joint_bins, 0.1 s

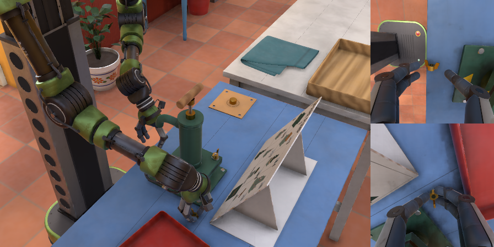R joints -4 15 64 39 -64 106, 576 -128 778, 0 0 -100, -42 -91 0, 8, tips 0 -13 145, 12 11 146, -12 13 146. L joints -52 -23 109 -34 -62 -121, 293 36 808, 0 0 -100, 100 -5 0, 48, tips 0 33 145, 12 -32 146, -12 -32 147. Torso joints 710. Base. Camera 953 -737 1737, -43 64 -64, 84 55 -1

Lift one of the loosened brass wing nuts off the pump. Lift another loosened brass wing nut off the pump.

128 128 128 128 128 128 0 128 128 128 128 129 129 128 127 127 128 128 124 127 131 129 98 128 128 128 128 128 128 128 128 128 128 128 128 128
